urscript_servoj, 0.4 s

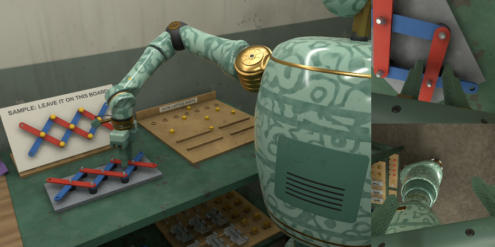R joints 137 51 -96 123 -96 120 -148, 344 -201 332, 0 0 -100, 0 -100 0, 110. L joints 134 70 84 108 -74 -69 -48, -116 585 44, 0 0 -100, 94 35 0, 28. Torso joints 319. Base. Camera -804 -140 628, 74 53 -42, 57 -82 -3
servoj([2.3994, 0.8888, -1.6720, 2.1484, -1.6815, 2.1007, -2.5820]) # right
rq_move(0) # right
servoj([2.3430, 1.2203, 1.4667, 1.8806, -1.2975, -1.2118, -0.8314]) # left
rq_move(189) # left
set_torso([0.319])
set_base([0.000, 0.000, 0.0000])

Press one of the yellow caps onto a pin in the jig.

servoj([2.3995, 0.8894, -1.6724, 2.1482, -1.6818, 2.1008, -2.5830]) # right
servoj([2.3414, 1.2040, 1.4461, 1.8923, -1.2975, -1.2372, -0.8208]) # left
